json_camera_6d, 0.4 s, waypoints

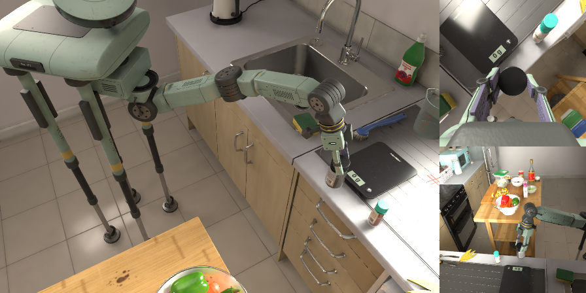R 353 46 1005, 36 70 62, -29 71 -64, 49. Camera 922, -4 -67 -74
{"arm": {"position": [0.353, 0.046, 1.005], "rotation": [0.888, -0.047, -0.458, -0.290, 0.715, -0.636], "gripper": 0.049}}

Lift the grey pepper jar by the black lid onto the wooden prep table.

{"arm": {"position": [0.227, 0.090, 0.966], "rotation": [0.887, -0.048, -0.460, -0.290, 0.716, -0.635], "gripper": 0.040}}
